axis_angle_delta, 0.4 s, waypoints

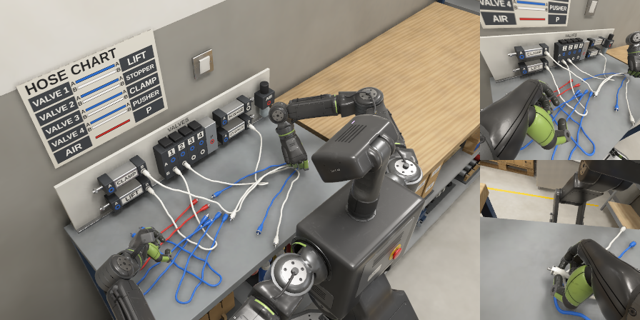R 412 -265 34, -2 -32 -95, -88 46 -14, 3, tips 18 33 107, 19 56 109, 7 45 63, -10 43 56, -22 42 51. L 362 341 182, -17 -65 -74, -97 26 -1, 14, tips 17 -26 107, 17 -68 108, 7 -44 74, -10 -41 66, -21 -39 60. Base. Camera -284 616 1147, 55 -46 -70, -67 -74 -4

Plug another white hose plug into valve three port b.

right position: -1.4 3.4 1.1; rotation: 0.00 0.06 -1.00 27.0; gripper: 0.0; thumb: 0.1 1.6 -1.0; index: 0.4 -1.9 -1.3; middle: 0.0 0.0 0.0; ring: 0.0 0.0 0.0; little: 0.1 -0.1 0.1
left rotation: 0.26 -0.97 -0.01 0.1; gripper: 1.5; index: 0.0 0.0 0.0; middle: 0.0 0.0 0.0; little: 0.0 0.0 0.0
base: 0.0 0.0 0.0
